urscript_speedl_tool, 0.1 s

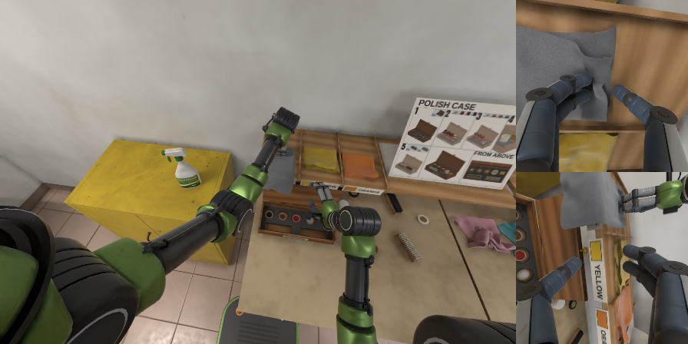R 199 641 374, -22 41 89, 6 -90 43, 52, tips 0 -35 145, 12 34 147, -12 34 147. L 103 662 622, 1 100 7, 15 -7 99, 27, tips 0 22 145, 12 -22 147, -12 -22 147. Base. Camera 1811, 0 80 59, 100 0 0

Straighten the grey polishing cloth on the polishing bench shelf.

speedl(in_tool([0.000, 0.000, 0.000, 0.00, 0.00, 0.00]), a=5) # right
rq_move(148) # right
set_thumb([0.000, 0.000, 0.000]) # right
set_index([0.000, 0.000, 0.000]) # right
set_middle([0.000, 0.000, 0.000]) # right
speedl(in_tool([-0.001, 0.033, 0.003, 0.00, 0.00, 0.00]), a=5) # left
rq_move(202) # left
set_thumb([0.000, 0.000, 0.000]) # left
set_index([0.000, 0.000, 0.000]) # left
set_middle([0.000, 0.000, 0.000]) # left
set_base([0.000, 0.000, 0.00])
